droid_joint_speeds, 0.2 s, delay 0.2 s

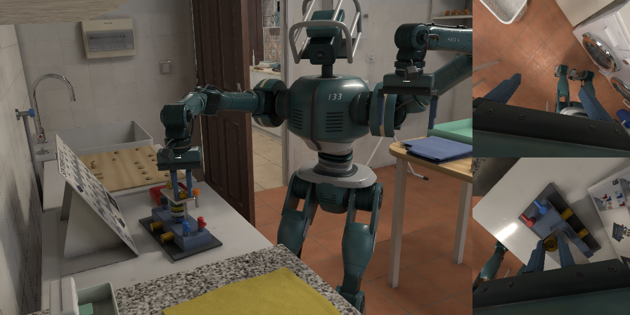R joints 102 14 -103 40 -75 92 -8, 628 -176 994, 0 0 -100, 55 -83 0, 24. L joints -1 126 29 114 134 -96 36, 319 313 1157, 0 0 -100, 0 -100 0, 110. Torso joints 354. Base. Camera 1408 499 1411, -80 -52 -30, -53 85 -5

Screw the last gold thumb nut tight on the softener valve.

[0.04, 0.00, -0.09, 0.05, 0.05, -0.04, 2.28, 0.87, 0.00, 0.00, 0.00, 0.00, 0.00, 0.00, 0.00, 0.00, 0.000, 0.000, 0.000, 0.00]
